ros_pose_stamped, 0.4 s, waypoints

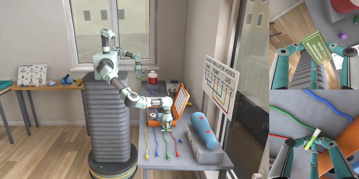R 527 -351 15, 0 0 -100, -4 100 0, 8, tips 0 -19 147, 7 5 147, -7 5 147. L 285 487 205, 0 0 -100, 100 9 0, 66, tips 0 47 147, 32 -20 146, -32 -21 146. Base. Camera 360 -1591 828, -6 93 -35, 100 5 -3
right_pose: {position: {x: 0.5269, y: -0.3513, z: 0.0155}, orientation: {x: -0.018, y: 1.000, z: 0.000, w: 0.002}}
right_gripper: {position: 0.0082}
right_thumb: {thumb_x: 0.0000, thumb_y: -0.0193, thumb_z: 0.1469}
right_index: {index_x: 0.0067, index_y: 0.0050, index_z: 0.1469}
right_middle: {middle_x: -0.0071, middle_y: 0.0050, middle_z: 0.1467}
left_pose: {position: {x: 0.2846, y: 0.4870, z: 0.2053}, orientation: {x: -0.675, y: -0.737, z: 0.001, w: 0.002}}
left_gripper: {position: 0.0663}
left_thumb: {thumb_x: 0.0000, thumb_y: 0.0470, thumb_z: 0.1468}
left_index: {index_x: 0.0324, index_y: -0.0198, index_z: 0.1462}
left_middle: {middle_x: -0.0324, middle_y: -0.0207, middle_z: 0.1458}
base: {forward: 0.0000, left: 0.0000, turn_left: 0.000}

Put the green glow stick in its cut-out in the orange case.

right_pose: {position: {x: 0.5260, y: -0.3511, z: 0.0266}, orientation: {x: -0.023, y: 1.000, z: 0.000, w: 0.001}}
right_gripper: {position: 0.0003}
right_thumb: {thumb_x: 0.0000, thumb_y: -0.0108, thumb_z: 0.1434}
right_index: {index_x: -0.0030, index_y: -0.0019, index_z: 0.1409}
right_middle: {middle_x: 0.0015, middle_y: -0.0009, middle_z: 0.1407}
left_pose: {position: {x: 0.2847, y: 0.4868, z: 0.2056}, orientation: {x: -0.675, y: -0.737, z: 0.001, w: 0.001}}
left_gripper: {position: 0.0514}
left_thumb: {thumb_x: 0.0000, thumb_y: 0.0364, thumb_z: 0.1457}
left_index: {index_x: 0.0323, index_y: -0.0139, index_z: 0.1455}
left_middle: {middle_x: -0.0306, middle_y: -0.0130, middle_z: 0.1448}
base: {forward: 0.0000, left: -0.0002, turn_left: 0.000}
